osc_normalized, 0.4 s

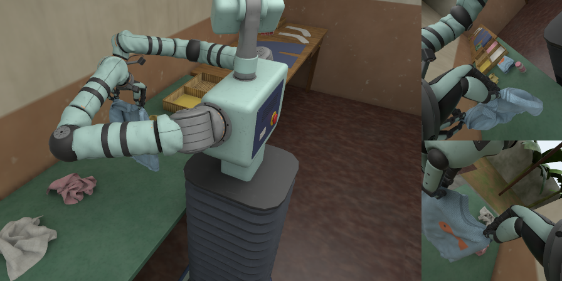R 486 39 454, 0 0 -100, 5 100 0, 0, tips 10 36 103, 17 34 102, 4 46 108. L 367 40 454, 0 0 -100, -9 100 0, 0, tips 13 -32 105, 18 -40 105, 5 -41 104. Base. Camera -297 767 1016, 37 -71 -60, -88 -47 2

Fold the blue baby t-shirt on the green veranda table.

[0.011, 0.359, -0.018, 0.000, 0.000, 0.000, 1.00, 0.000, 0.000, 0.000, 0.000, 0.000, 0.000, 0.000, 0.000, 0.000, 0.004, 0.355, -0.020, 0.000, 0.000, 0.000, 1.00, 0.000, 0.000, 0.000, 0.000, 0.000, 0.000, 0.000, 0.000, 0.000, 0.000, 0.000, 0.000]
